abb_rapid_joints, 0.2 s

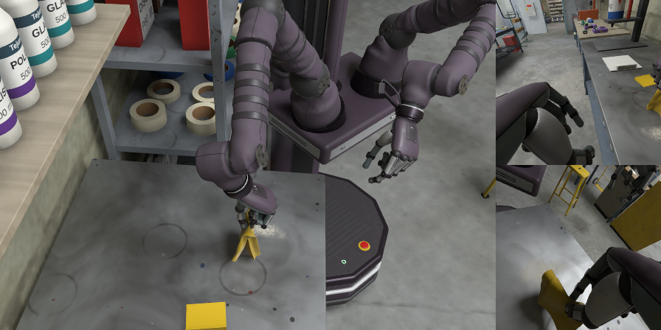R joints 84 11 35 93 5 74 -117, 295 -607 1008, -8 -16 -98, 43 88 -18, 0, tips 15 31 141, 15 46 142, 7 37 68, -9 35 59, -22 35 54. L joints -12 47 47 96 118 -30 -115, 400 -317 1080, -27 -42 -87, -85 53 0, 17, tips 15 -18 139, 15 -66 141, 7 -35 80, -9 -32 70, -22 -32 63. Torso joints 542. Camera 886 -1092 1968, -55 45 -71, 63 77 0
T_ROB_R: MoveAbsJ [83.7,11.4,34.8,92.7,5.3,73.6,-117.0], vmax, fine, tool0;
T_ROB_R: g_MoveTo 0.0;
T_ROB_R: Set_thumb [15.2,31.1,141.0];
T_ROB_R: Set_index [15.3,46.3,142.2];
T_ROB_R: Set_middle [6.6,37.2,67.5];
T_ROB_R: Set_ring [-8.8,35.0,59.2];
T_ROB_R: Set_little [-22.4,34.7,53.9];
T_ROB_L: MoveAbsJ [-12.3,47.3,46.6,95.6,118.4,-29.9,-115.4], vmax, fine, tool0;
T_ROB_L: g_MoveTo 17.1;
T_ROB_L: Set_thumb [14.9,-18.1,139.4];
T_ROB_L: Set_index [15.0,-65.7,140.8];
T_ROB_L: Set_middle [6.6,-34.7,79.6];
T_ROB_L: Set_ring [-8.8,-32.5,70.0];
T_ROB_L: Set_little [-22.5,-31.8,62.5];
Set_torso [541.9];

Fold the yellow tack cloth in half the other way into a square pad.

T_ROB_R: MoveAbsJ [82.8,10.3,34.6,93.8,2.9,72.0,-115.4], vmax, fine, tool0;
T_ROB_R: Set_thumb [16.0,43.4,137.9];
T_ROB_R: Set_index [16.5,36.6,137.9];
T_ROB_R: Set_middle [6.6,37.1,67.3];
T_ROB_R: Set_ring [-8.8,35.1,59.1];
T_ROB_R: Set_little [-22.4,33.9,54.4];
T_ROB_L: g_MoveTo 17.0;
T_ROB_L: Set_thumb [15.0,-18.2,139.4];
T_ROB_L: Set_index [15.4,-65.8,140.4];
T_ROB_L: Set_middle [6.6,-34.4,79.2];
T_ROB_L: Set_ring [-8.8,-32.6,69.6];
T_ROB_L: Set_little [-22.5,-32.1,62.1];
